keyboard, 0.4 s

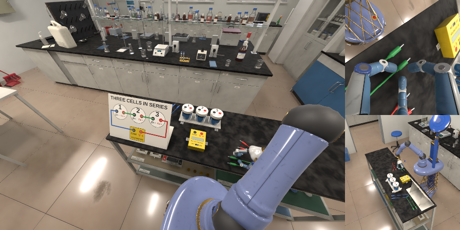R 385 676 282, -55 82 18, -13 -29 95, 26, tips 0 -21 133, 19 10 133, -18 10 132. Base. Head 15 47. Camera 704, 0 73 68, 100 0 0

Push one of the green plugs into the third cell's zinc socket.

> a5 f16 w2 x1
